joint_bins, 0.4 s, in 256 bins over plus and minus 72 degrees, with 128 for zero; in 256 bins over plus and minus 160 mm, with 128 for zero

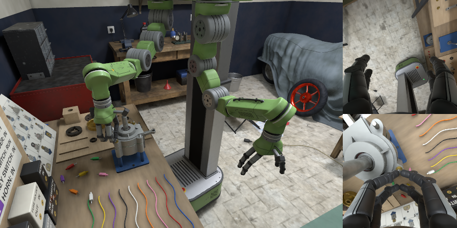R joints -39 58 3 41 135 127 121, 560 189 163, 0 0 -100, 61 79 0, 0, tips 18 -8 145, 18 9 145, -18 6 144, -18 -8 144. L joints 85 -15 47 80 59 -146 122, 114 573 70, 0 0 -100, 85 -53 0, 126, tips 18 74 147, 18 -74 147, -18 -74 147, -18 74 147. Torso joints 719. Base. Camera 693 832 645, -47 -71 -52, -83 55 -1

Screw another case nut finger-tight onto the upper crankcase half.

128 128 128 128 128 128 128 42 129 121 130 128 135 131 128 133 130 128 124 130 128 128 128 128 128 128 128 255 128 128 128 128 128 128 128 128 128 128 128 128 128 128 128 128
